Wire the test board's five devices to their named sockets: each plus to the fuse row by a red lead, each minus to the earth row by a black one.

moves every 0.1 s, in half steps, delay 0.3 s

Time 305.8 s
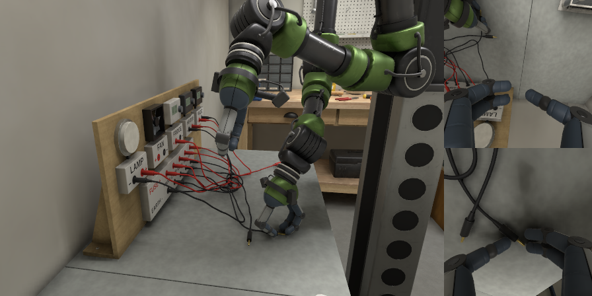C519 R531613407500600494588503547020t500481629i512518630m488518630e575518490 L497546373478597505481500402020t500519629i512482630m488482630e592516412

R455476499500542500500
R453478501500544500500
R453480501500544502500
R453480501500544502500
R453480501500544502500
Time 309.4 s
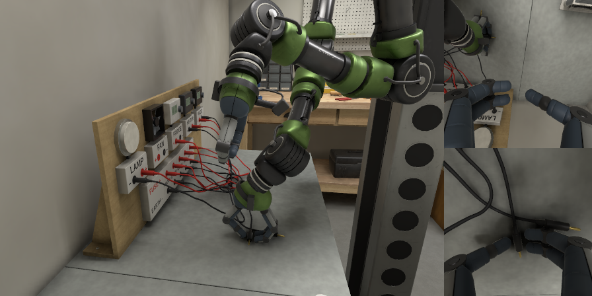C519 R513615406496600495597503478019t500481629i512518630m488518630e564512469 L497549373478597505481500402020t500519629i512482630m488482630e592519412

hold
Rt500498501
hold
Rt500498502
Rt500504501i500496501m500495500
hold
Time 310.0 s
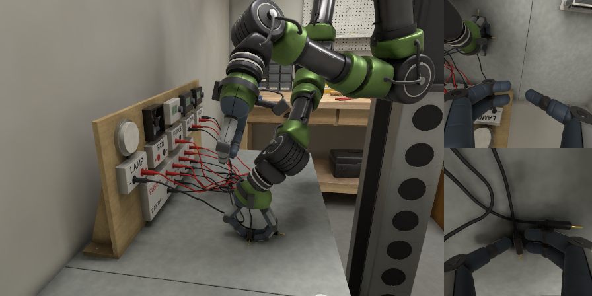C519 R513615406495600495597503478019t500482629i512518630m488518630e564512470 L497549373478597505481500402020t500519629i512482630m488482630e592519412

Rt500504500m500495500
Rt500504500i500496500m500495500
Rt500504501i500496501m500495500
Rt500499501i500496501m500499500
Ri500496501m500501500
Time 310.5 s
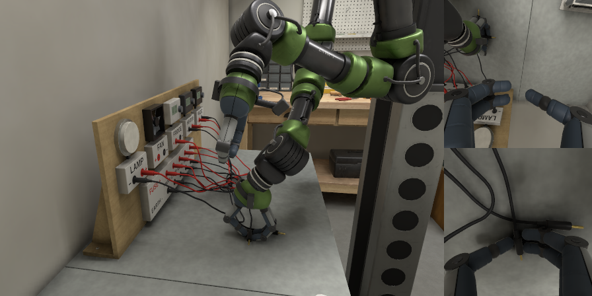C519 R513615407495600495597503478011t500486629i512513630m488513631e564512470 L497549373478597505481500402020t500519629i512482630m488482630e592520412

Rt500501500i500499500m500498499
Rt500506497i500498498m500494497
Rt500510495i500495497m500491496
Rt500510494i500494497m500492496
Rt500509495
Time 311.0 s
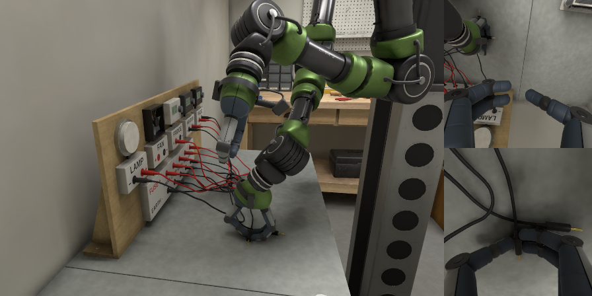C519 R513615407495600495597503478007t500487628i512510630m488511630e564512470 L497549373478597505481500402020t500519629i512482630m488482630e592520412

Rt500508496
hold
hold
R503490506
R506474509500502500500
R510450519499510496500
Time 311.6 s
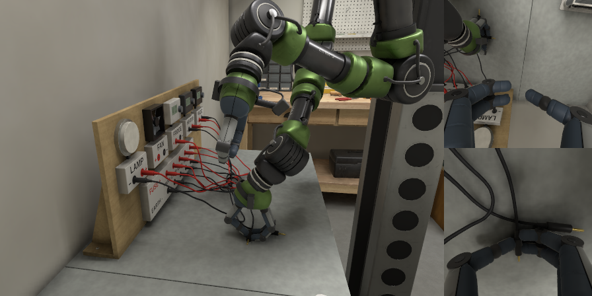C519 R513615407496600495597503478005t500488627i512510629m488511630e564512470 L497549373478597505481500402020t500519629i512482630m488482630e592520412

R518432531496520491500
R530420551493532485500
R538414570490542480500
R539412588490548478500
R533414599487550476500
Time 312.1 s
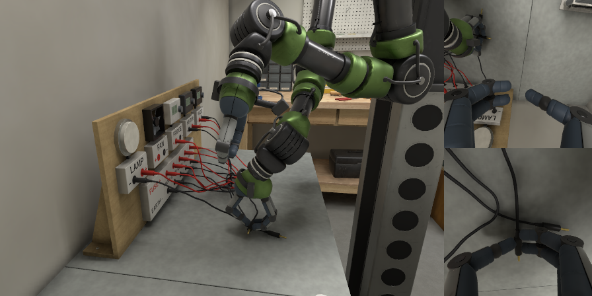C519 R515606411499600494595499469005t500489628i512510629m488511630e568518480 L497549373478597505481500402020t500519629i512482630m488482630e592520412

R521422610485552476500
R506428617484552479500
R495434621482552479500
R487438623482552481500
R483440623481552483500
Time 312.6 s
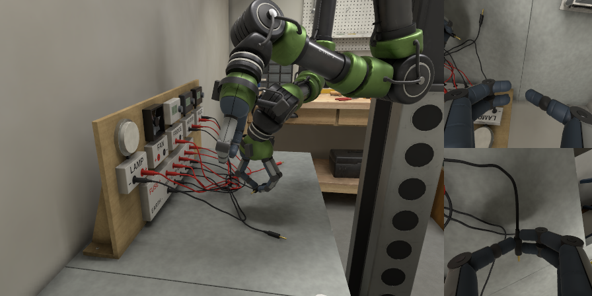C519 R521589430510598482578481440005t500489628i512510629m488511630e577524501 L497549373478597505481500402020t500519629i512482630m488482630e592520412

R481442622479552486500
R470446620477552486500
R457452616477552488500
R435464606478550490500
R419474597476550492500
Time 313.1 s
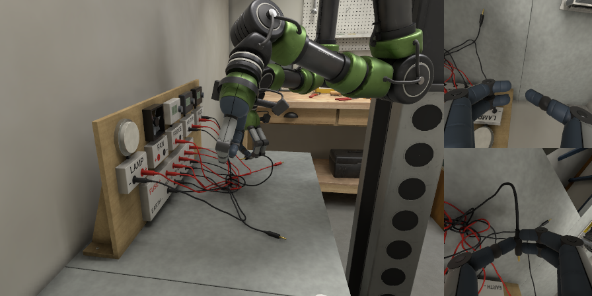C519 R517577454512592464548462421005t500489628i512510629m488511630e586524514 L497549373478597505481500402020t500519629i512482630m488482630e592520412

R405484588475550495500
R398490583475552497500
R392494576475552499500
R391500570476550501500
R398508554480542502500
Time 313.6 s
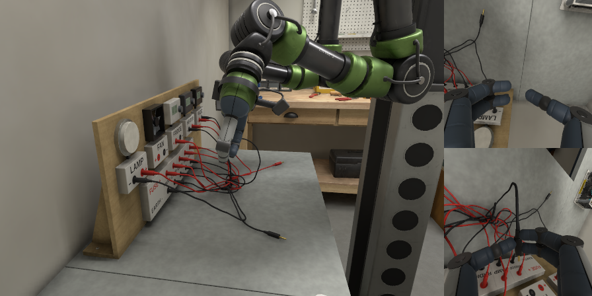C519 R501571473501584445516446418005t500489628i512510629m488511630e586524512 L497549373478597505481500402020t500519629i512482630m488482630e592520412

R407514536486532503500i500493496m500491495
R427520514
R447520500
R471514495
hold
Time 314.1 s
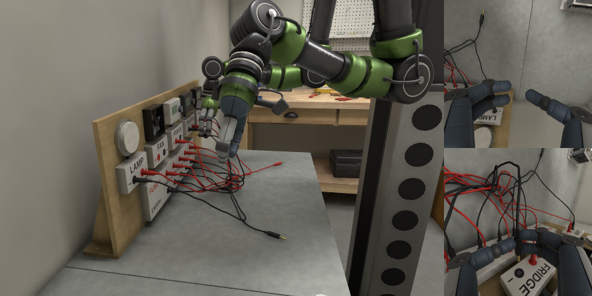C519 R480573483485576436495435424005t500488628i512510629m488510630e574524511 L497549374478597504481500402020t500519629i512482630m488482630e592520412

R498502498
hold
hold
hold
R500498500
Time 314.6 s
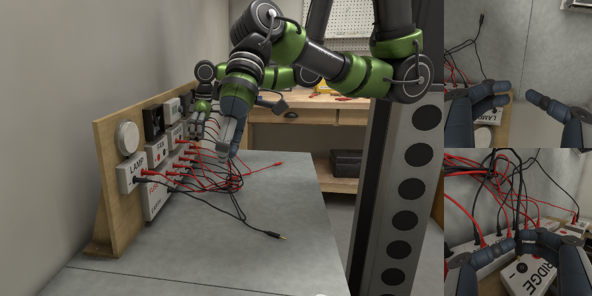C519 R476575482484576437494435424005t500488628i512510629m488510630e570523511 L497549373478597504481500402020t500519629i512482630m488482630e592519412

R498496498498502500500
R496492499498504502500
R496488499498506502500
R494488499498506502500
R492490500
R490496500
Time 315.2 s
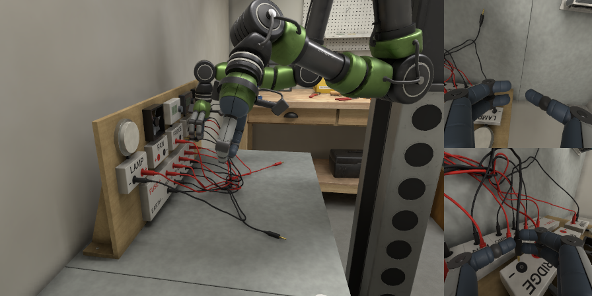C519 R475575482483575436493435425005t500488628i512510629m488510630e570523511 L497549373478597504481500402020t500519629i512482630m488482630e592520412

R490500500
R489502498
R491504498
R491502498
R492502500
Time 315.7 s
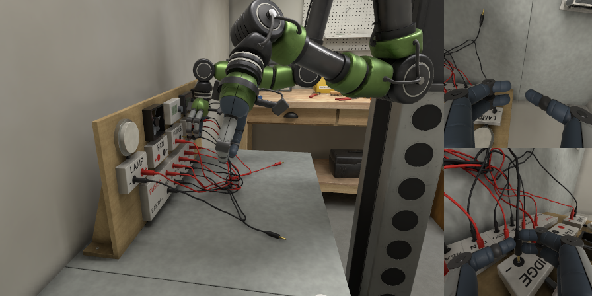C519 R473574482481575436492434425005t500488628i512510629m488510630e568523511 L497549373478597504481500402020t500519629i512482630m488482630e592520412

hold
R494500501
R494500501
R492500502
R492498502
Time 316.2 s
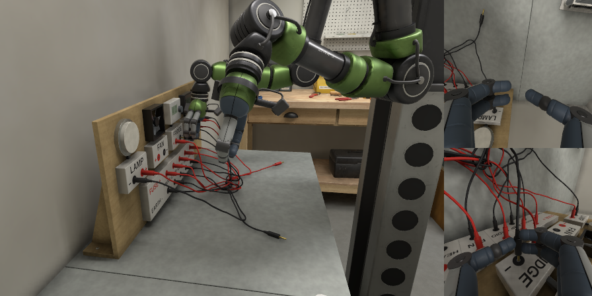C519 R471574482481575436492434425005t500488628i512510629m488510630e566523511 L497549373478597504481500402020t500519629i512482630m488482630e592519412

hold
hold
hold
hold
hold
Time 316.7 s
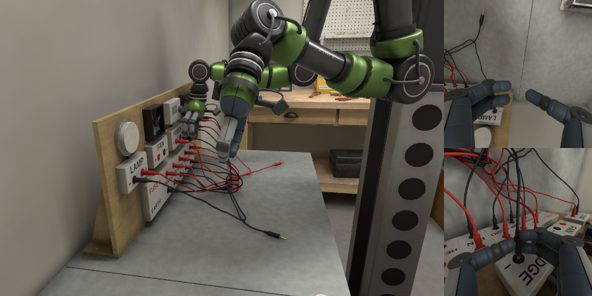C519 R470574482481575436492434425005t500488628i512510629m488510630e565523510 L497549373478597504481500402020t500519629i512482630m488482630e592520412

R498498502t500513493i500489494m500488493
R494498503t500514491i500488493m500487492
R491498504t500515491m500486492
R486498503i500487492
R484498503
R482498503
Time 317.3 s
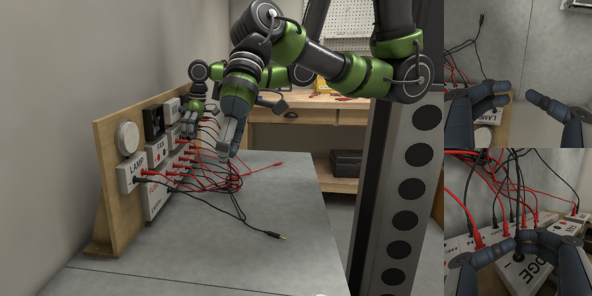C519 R469574482481575436492434425004t500489627i512510629m488510630e564522511 L497549373478597504481500402020t500519629i512482630m488482630e592520412

R480498504
R478498504
R478498504
R476498505
R476498505500502502500t500515489i500487493
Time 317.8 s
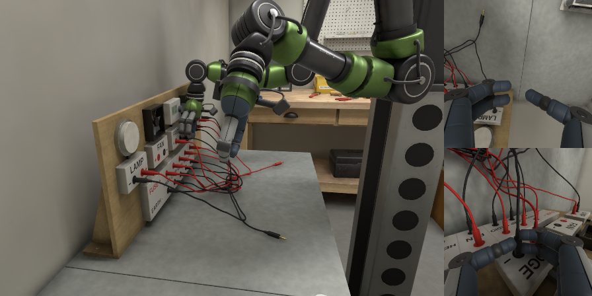C519 R467574483481575436492434425004t500490627i512510629m488510630e562522510 L498549373478597504481500402020t500519629i512482630m488482630e592520412

R476498505
hold
hold
R488498502t500510493i500491495m500490495 L489516508500484498500
R498498500t500503498i500497499m500497499 L485532515500466498500
R500498500t500499500i500501500m500501500 L480552522499446496500
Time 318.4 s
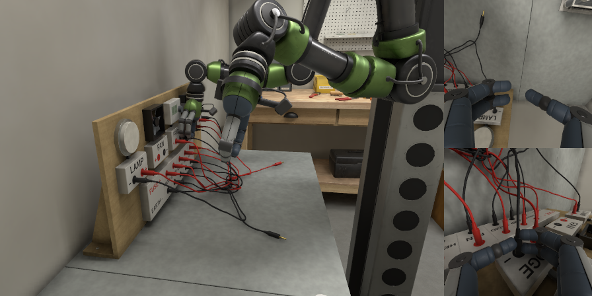C519 R467574483481575436492434425003t500490627i512510629m488510630e562522510 L498549373478597505481500402020t500519629i512482630m488482630e592520412

R500498502t500498500i500502500m500502500 L477564527499430494500
R508486511t500497500i500503500m500503500 L479574528499420494500
R521472523t500496500i500505500m500505500 L480578532499412496500
R546456538504500499500t500495501i500506500m500505500 L488586535503412504500
R569446550510502500500i500504501m500504500 L499592539505412513500
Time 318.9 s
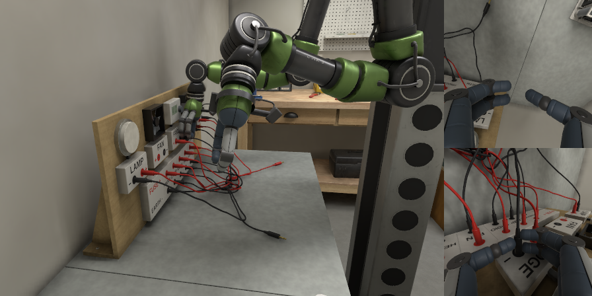C519 R467574483480575437492434425008t500487627i512512630m488513631e563522511 L495558377480598498511500401020t500519629i512482630m488482630e586522406

R595444561518502499500t500497502 L516594542508414523500
R614446572524502499500 L528590541514414528500
R616452586526504499500 L540580537519414527500
R609458603528504499500 L543570534523412524500
R591470621528504499500 L547562532526412517500
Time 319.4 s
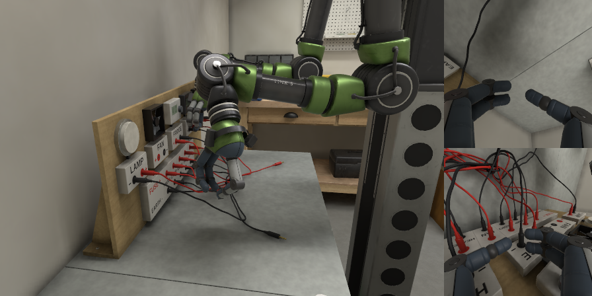C519 R478565492480579442491439421019t500482629i512518631m488518631e576524512 L493576384478597488566506425020t500519629i512482630m488482630e581523403

R575478634528504497500 L547556532527412513500
R562486643528504497500 L549552531527412505500
R555488646530504498500 L549546533527410501500
R553490649530504498500 L551542533525410493500
R551490649530504498500 L553540535524412489500
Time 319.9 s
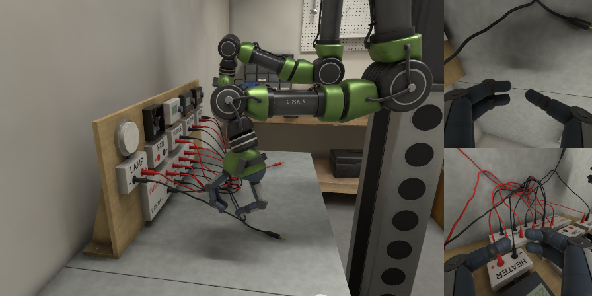C519 R497558515478588458489455411020t500481630i512518631m488518631e590524511 L502590391471595488594526478020t500519629i512482630m488482630e587521404

R553492649530504498500 L556538538523412483500
R553490649530504498500 L559536540522414477500
R553490651530506498500 L559534542521418472500
R551490651530506498500 L559532540521424470500
R549492647530506498500 L554528536517432474500
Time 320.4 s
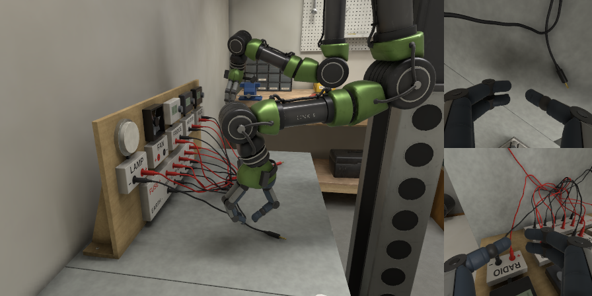C519 R508556545478595476486473405020t500481630i512518631m488518631e593524508 L512599398484598489589519542020t500519629i512482630m488482630e589521407

R547492640530504498500 L547522532513444481500
R542494622526504499500 L532514520508462490500
R535494599522502498500
R525496565
L502500502
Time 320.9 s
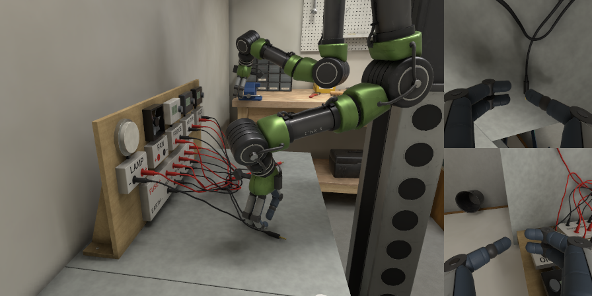C519 R517555574478598496482492402020t500481630i512518631m488518631e590524507 L524605406505600499560498580020t500519629i512482630m488482630e590520409

hold
hold
hold
hold
hold
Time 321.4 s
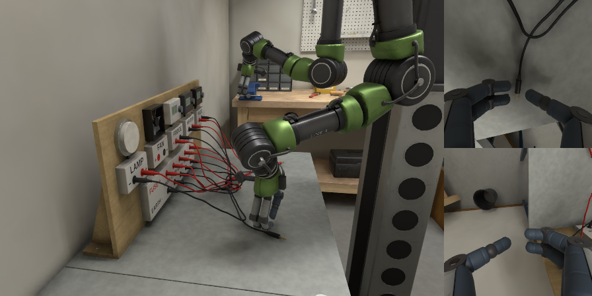C519 R521554585479598503482499402020t500481630i512518631m488518631e588524508 L525605407506600500555497583020t500519629i512482630m488482630e591520410

L502500498
L501502496
hold
hold
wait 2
L504512499
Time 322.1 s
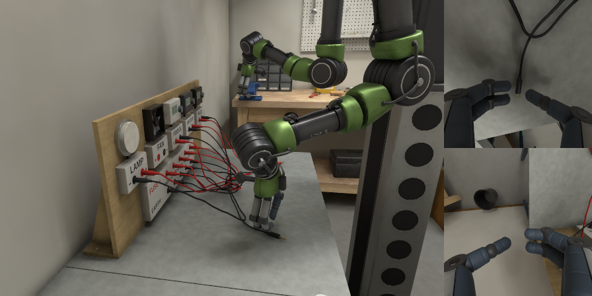C519 R521554585479598503482500402020t500481630i512518631m488518631e588524508 L525605407506600500555497583020t500519629i512482630m488482630e591520410

L506526499498502498500
L506538499
L506542499
L504538499
L502530500
L500524500
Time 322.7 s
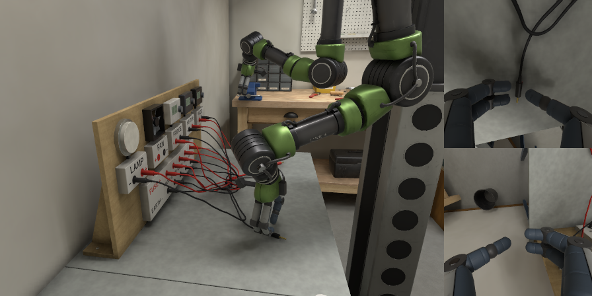C519 R521554585479598503482500402020t500481630i512518631m488518631e588524508 L526610407506600499556497583020t500519629i512482630m488482630e589521409

L502518500
L502512500
hold
Lt500500501
Lt500501501
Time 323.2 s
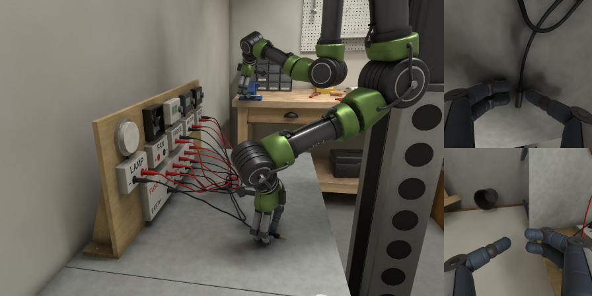C519 R521554585479598503482500402020t500481630i512518631m488518631e588524508 L526615407506600499556497583020t500519629i512482630m488482630e587521409

R500498500 Lt500499500i500501500m500502499
Lt500497499i500503500m500503499
Lt500493497i500505499m500506498
L502506498t500491496i500507498m500507497
Lt500492496i500506498m500507497
Lt500494498i500506499m500506498
Li500504500
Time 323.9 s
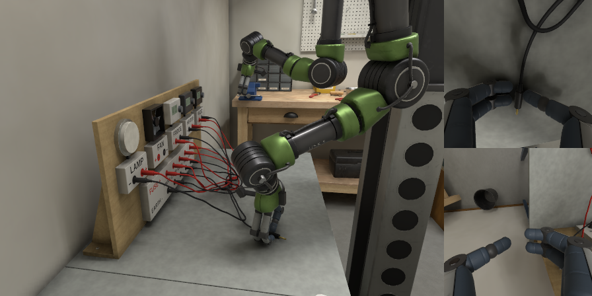C519 R521554585479598503482500402020t500481630i512518631m488518631e588524508 L526615407506600499556497583009t500513626i512486628m488487629e587521409

Lm500505499
Lt500495498i500504500m500506498
hold
Lt500494498i500505500
Lm500506498
L502502500i500505499
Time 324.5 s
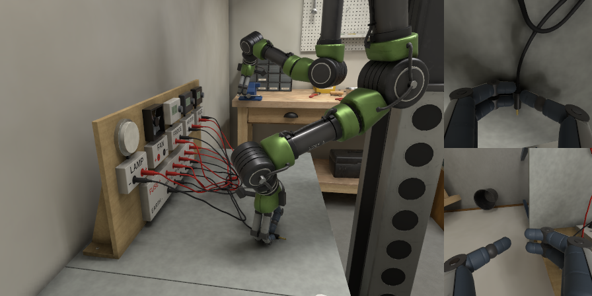C519 R521554585479598503482500402020t500481630i512518631m488518631e588524508 L526615407506600499556497583005t500511626i512489628m488489629e587521409

Lt500494497m500507497
L502502500
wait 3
L502498500t500493496i500506498m500508497
L502494500t500492496
L502488500i500507498
L502482500i500507497m500508496
L502478500
L504476499
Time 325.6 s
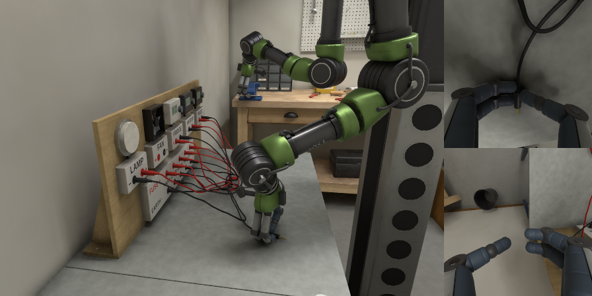C519 R521554585479598503482500402020t500481630i512518631m488518631e588524508 L526615407506600499556497583004t500510626i512490629m488489630e588521409

L502480500
hold
hold
hold
hold
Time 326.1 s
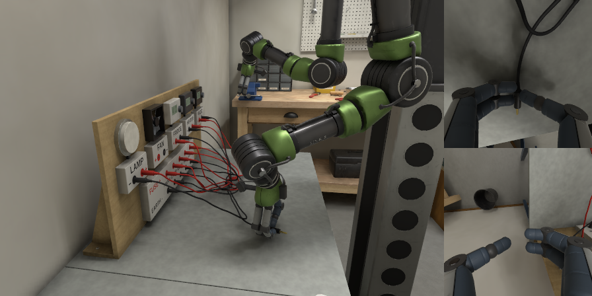C519 R521554585479598503482500402020t500481630i512518631m488518631e588524508 L526611407506600499556497583004t500510627i512490629m488489630e589521409

L496492511
L490482524500504500500
L487474537498518502500
L482468546497536505500
L480462553495560507500
L474456558494576509500
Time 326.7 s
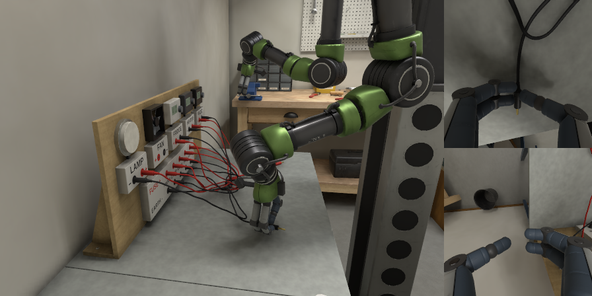C519 R521554585479598503482500402020t500481630i512518631m488518631e588524508 L524608410506600499558497581004t500510627i512490629m488489630e590521407

L471452561493584518500
L469450559495586525500
L468448555498586533500
L467448549501584535500
L466448543503584536500
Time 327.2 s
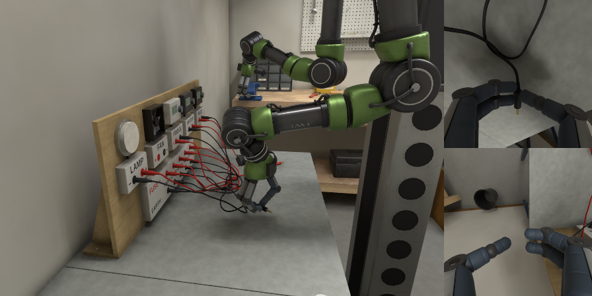C519 R521554585479598503482500402020t500481630i512518631m488518631e588524508 L519600421495600493589508544004t500510627i512490629m488489630e587521398

L465450539501584535500
L462450536500586533500
L460452534498588531500
L455452531495588527500
L453454529492588524500
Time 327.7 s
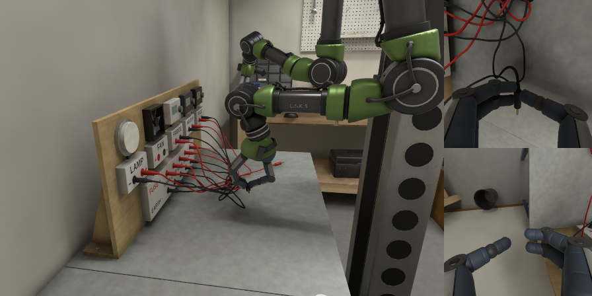C519 R521554585479598503482500402020t500481630i512518631m488518631e588524508 L511590430470595504594531487004t500510627i512490629m488489630e587520391

L448456528489590518500
L444458527486590513500
L440458526485590505500
L433460523484590499500
L425462521484590491500
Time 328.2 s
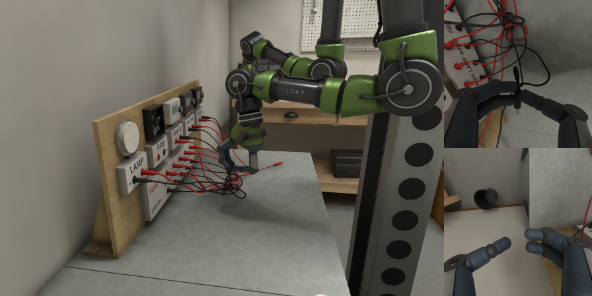C519 R521554585479598503482500402020t500481630i512518631m488518631e588524508 L501580437463590522563542434004t500510627i512490629m488489630e583521391

L420464519487590486500
L416470520493590483500
L418476520497588486500
L421488521502576491500
L427500522503558495500
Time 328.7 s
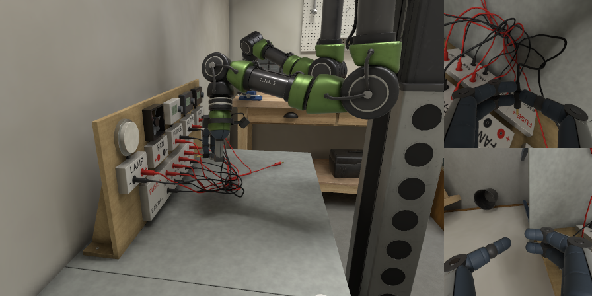C519 R521554585479598503482500402020t500481630i512518631m488518631e588524508 L486573442485594531513532406004t500510627i512490629m488489630e567524401

L441512520504536499500
L455518519
L474516511
hold
hold
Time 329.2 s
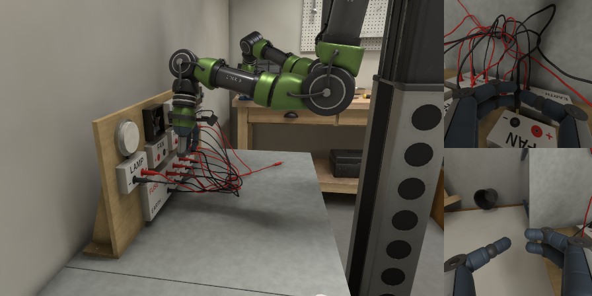C519 R521554585479598503482500402020t500481630i512518631m488518631e588524508 L472573446503594535478534409004t500510627i512490629m488489630e553524408

hold
hold
L500498500
L496494499500502500500
L491492498
L491490496498504500500
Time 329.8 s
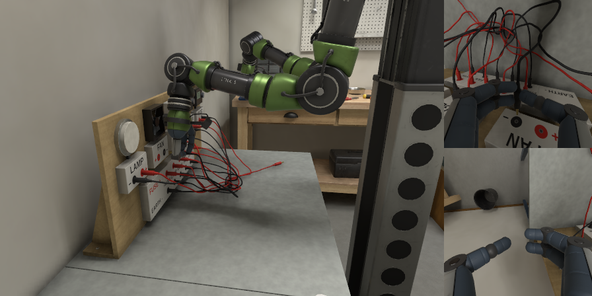C519 R521554585479598503482500402020t500481630i512518631m488518631e588524508 L470575447502594535477534409004t500510627i512490629m488489630e551524409

L489492498
L490496500
L490500502
L491504504
L491504504
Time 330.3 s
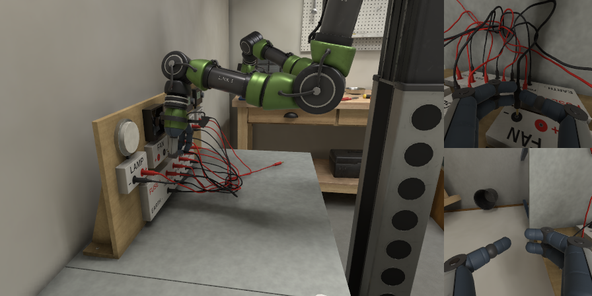C519 R521554585479598503482500402020t500481630i512518631m488518631e588524508 L468573447503594534475533409004t500510627i512490629m488489630e549523409

L493504503
L492502502
L494502501
L494500501
L494500501
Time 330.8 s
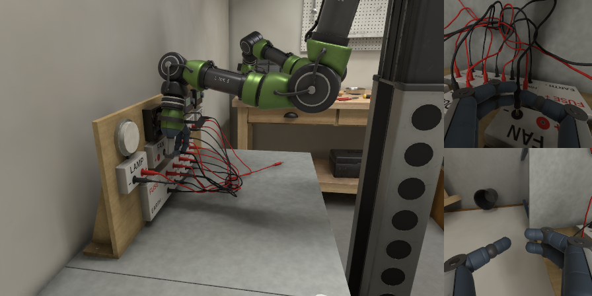C519 R521554585479598503482500402020t500481630i512518631m488518631e588524508 L466574448503594534475533409004t500510627i512490629m488489630e547523410

L492498502
L492498500
hold
hold
L498500500
